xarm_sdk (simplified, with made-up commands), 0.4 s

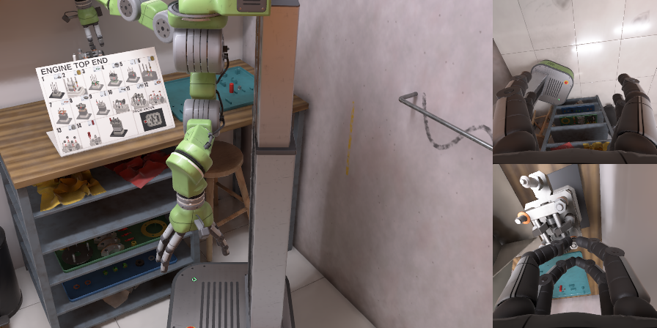R 519 -599 1029, -15 -6 -99, 32 -95 1, 3, tips 19 -10 144, 18 9 146, -18 5 145, -18 -4 145. L 98 467 924, 0 0 -100, 93 37 0, 126, tips 18 74 147, 18 -74 147, -18 -74 147, -18 74 147. Base. Camera 22 1412 1782, -4 -84 -54, -100 3 2
right.set_servo_cartesian([519.1, -599.2, 1029.1, 179.4, 9.3, 18.8])
right.set_gripper_position(21)
right.move_thumb(19.5, -10.3, 144.3)
right.move_index(18.4, 8.9, 146.2)
right.move_middle(-18.4, 5.4, 145.3)
right.move_ring(-18.4, -3.8, 145.3)
left.set_servo_cartesian([97.6, 467.4, 924.5, 180.0, 0.0, 111.8])
left.set_gripper_position(850)
left.move_thumb(18.4, 74.0, 146.6)
left.move_index(18.4, -74.1, 146.5)
left.move_middle(-18.4, -74.1, 146.5)
left.move_ring(-18.4, 74.1, 146.5)
base.move(0.0, 0.0, 0.0)

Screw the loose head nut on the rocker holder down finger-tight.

right.set_servo_cartesian([512.0, -592.0, 1028.4, 179.7, 9.7, -11.8])
right.set_gripper_position(0)
right.move_thumb(18.4, 11.4, 131.5)
right.move_index(19.4, -31.2, 117.2)
right.move_middle(-18.4, -31.2, 117.5)
right.move_ring(-18.4, 33.1, 117.4)
left.set_servo_cartesian([96.2, 467.4, 924.6, 179.9, 0.1, 111.8])
base.move(-0.1, 0.0, 0.0)
